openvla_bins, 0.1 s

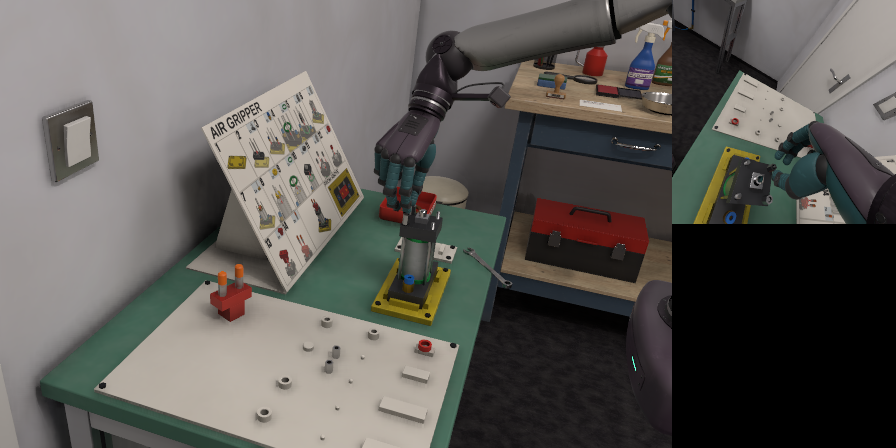R 112 -36 1001, -6 89 46, -59 34 -74, 14, tips 15 32 124, 24 61 126, 6 62 126, -10 40 66, -21 39 60. Base. Camera 588, 6 -89 -46

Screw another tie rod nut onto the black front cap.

128 131 129 130 91 109 37 128 128 128 128 128 128 128 128 128 128 128 128 128 128 128 128 128 128
